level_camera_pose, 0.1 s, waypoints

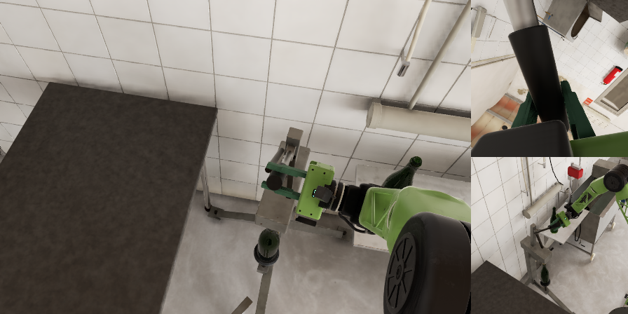R 63 744 416, -94 0 33, -23 72 -65, 34. Base. Camera 1342, 0 85 53, 100 0 0
R516686354406500533477572435034 B500500500

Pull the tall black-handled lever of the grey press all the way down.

R516688352406500534478575438000 B500501500
